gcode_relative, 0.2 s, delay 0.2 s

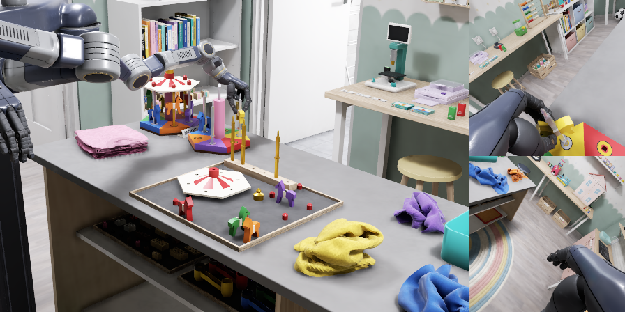R 297 -470 386, 1 0 -100, 94 -34 1, 96, tips 15 -12 123, 21 106 124, 4 106 125, -13 107 122, -28 104 102. L 363 750 122, 17 -22 -96, -84 -54 -2, 11, tips 14 -33 124, 24 -59 125, 6 -59 125, -10 -42 56, -22 -41 51. Base. Camera 1047 -1461 816, -28 89 -35, 95 31 2

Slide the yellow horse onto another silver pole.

T1 G91 G1 X0.3 Y-0.2 Z0.1
T2 G91 G1 X0.5 Y-0.6 Z-14.5 A0.0 B0.0 C0.0 S0.0
